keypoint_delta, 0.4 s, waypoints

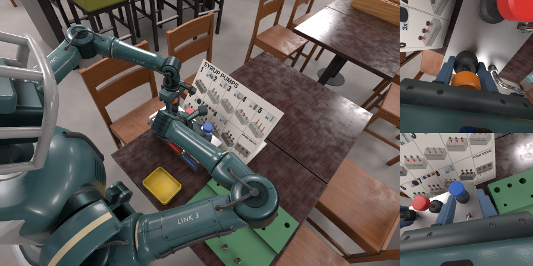R 61 609 431, 57 71 41, 59 0 -81, 44. L -63 702 616, 0 100 0, -55 0 -83, 44. Base. Camera 850, 6 82 57, 100 -7 0

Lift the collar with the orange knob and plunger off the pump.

R500500500 L500480500506500509494500491 B500500500
